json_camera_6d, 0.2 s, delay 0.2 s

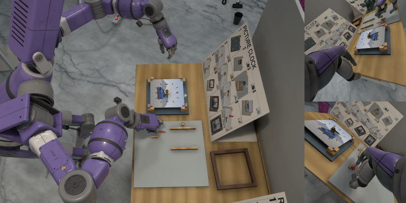R -12 114 1100, 4 50 87, 98 -17 5, 22, tips 17 21 107, 17 72 107, 6 44 74, -10 40 66. L 66 -225 1246, 4 51 86, -64 -65 41, 16, tips 15 -25 125, 15 -68 125, 6 -43 74, -10 -41 66. Base. Camera 1043, -4 -50 -86
{"right": {"position": [-0.012, 0.114, 1.100], "rotation": [-0.170, -0.850, 0.498, 0.985, -0.166, 0.053], "gripper": 0.022, "thumb": [0.017, 0.021, 0.107], "index": [0.017, 0.072, 0.107], "middle": [0.006, 0.044, 0.074], "ring": [-0.010, 0.040, 0.066]}, "left": {"position": [0.066, -0.225, 1.246], "rotation": [-0.770, 0.565, -0.298, -0.637, -0.652, 0.411], "gripper": 0.016, "thumb": [0.015, -0.025, 0.125], "index": [0.015, -0.068, 0.125], "middle": [0.006, -0.043, 0.074], "ring": [-0.010, -0.041, 0.066]}, "base": [0.000, 0.000, 0.000]}

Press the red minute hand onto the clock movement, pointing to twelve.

{"right": {"position": [0.009, 0.127, 1.119], "rotation": [-0.179, -0.848, 0.499, 0.983, -0.173, 0.060], "gripper": 0.012, "thumb": [0.017, 0.026, 0.106], "index": [0.018, 0.063, 0.108], "middle": [0.006, 0.044, 0.074], "ring": [-0.010, 0.041, 0.066]}, "left": {"position": [0.066, -0.225, 1.246], "rotation": [-0.770, 0.564, -0.298, -0.637, -0.652, 0.411], "gripper": 0.015, "thumb": [0.015, -0.026, 0.125], "index": [0.014, -0.068, 0.125], "middle": [0.006, -0.044, 0.075], "ring": [-0.010, -0.041, 0.066]}, "base": [0.000, 0.000, 0.000]}
